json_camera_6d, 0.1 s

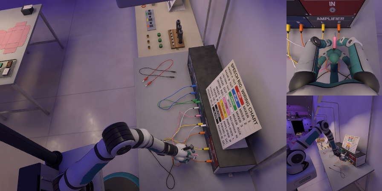R 288 362 1204, 75 32 57, -50 85 18, 21, tips 0 -24 147, 23 -8 147, 2 9 142, 12 -17 93, -10 1 142. Base. Camera 2225, -13 -53 -84
{"arm": {"position": [0.288, 0.362, 1.204], "rotation": [0.428, 0.422, -0.799, -0.501, 0.847, 0.179], "gripper": 0.021, "thumb": [0.000, -0.024, 0.147], "index": [0.023, -0.008, 0.147], "middle": [0.002, 0.009, 0.142], "ring": [0.012, -0.017, 0.093], "little": [-0.010, 0.001, 0.142]}, "base": [0.000, 0.000, 0.000]}

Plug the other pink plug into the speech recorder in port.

{"arm": {"position": [0.308, 0.350, 1.202], "rotation": [0.437, 0.420, -0.795, -0.490, 0.853, 0.181], "gripper": 0.018, "thumb": [0.000, -0.025, 0.147], "index": [0.023, -0.008, 0.147], "middle": [-0.005, 0.004, 0.136], "ring": [0.012, -0.017, 0.093], "little": [-0.001, 0.006, 0.136]}, "base": [0.000, 0.000, 0.000]}
